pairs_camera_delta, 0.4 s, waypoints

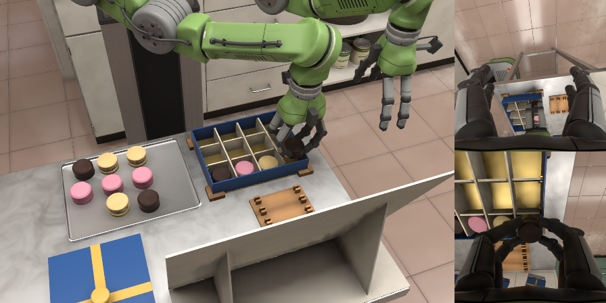R 145 -16 930, -2 67 75, 95 -23 23, 20, tips 19 -18 145, 18 18 145, -18 21 146, -18 -22 146. L 316 -110 902, -1 66 75, 16 74 -66, 126, tips 19 73 147, 18 -74 146, -18 -74 146, -18 74 146. Base. Camera 1630, 1 -67 -75

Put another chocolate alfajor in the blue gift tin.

R: position x=-1 y=+8 z=+8 rotation rx=+0.0 ry=+0.1 rz=-0.1 grip=-14 thumb thumb_x=+0 thumb_y=+0 thumb_z=+0 index index_x=+0 index_y=-1 index_z=+0 middle middle_x=+0 middle_y=-1 middle_z=+0 ring ring_x=+0 ring_y=+1 ring_z=+0 | L: position x=+0 y=+0 z=+0 index index_x=+0 index_y=+0 index_z=+0 middle middle_x=+0 middle_y=+0 middle_z=+0 ring ring_x=+0 ring_y=+0 ring_z=+0 | base forward=+0 left=+0 turn_left=+0.0
